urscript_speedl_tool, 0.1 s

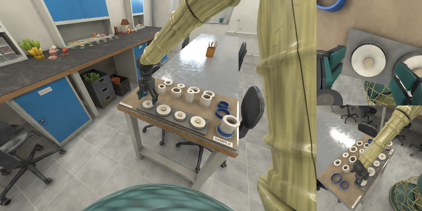R -65 456 569, 0 100 1, 88 0 -47, 90. Base. Camera 1401, 0 67 74, 100 0 0

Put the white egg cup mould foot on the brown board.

speedl(in_tool([0.002, 0.001, 0.101, 0.00, 0.00, 0.00]), a=5)
rq_move(50)
set_base([0.000, 0.000, 0.00])
